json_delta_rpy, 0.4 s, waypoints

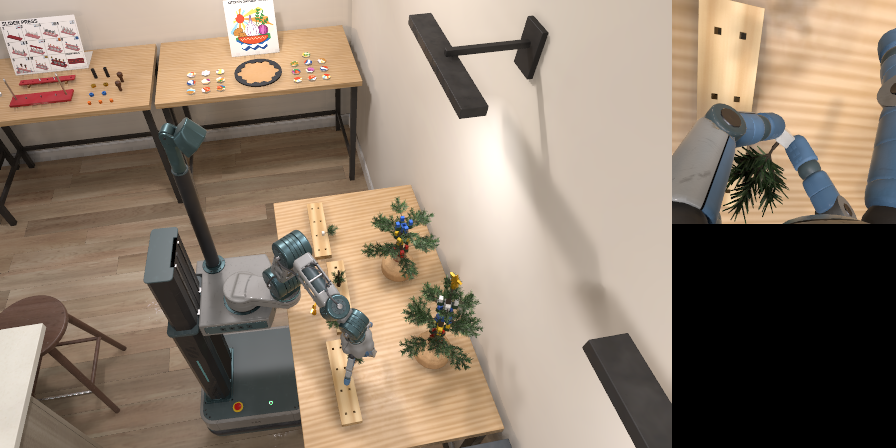R 453 -295 127, 10 11 -99, 86 -51 3, 8, tips 0 -12 157, 102 0 154, 0 15 157, -109 0 151. Base. Camera 303 -984 1665, 7 63 -77, 99 -12 -1

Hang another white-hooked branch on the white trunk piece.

{"arm": {"position": {"x": 17.3, "y": 58.3, "z": 20.0}, "rotation": {"roll": 2.4, "pitch": 2.8, "yaw": 31.1}, "grip": 0.00, "thumb": {"thumb_x": 0.0, "thumb_y": 11.8, "thumb_z": -6.6}, "index": {"index_x": -4.6, "index_y": 0.0, "index_z": 2.3}, "middle": {"middle_x": 0.0, "middle_y": -18.4, "middle_z": -10.6}, "ring": {"ring_x": -0.3, "ring_y": 0.0, "ring_z": -0.3}}}
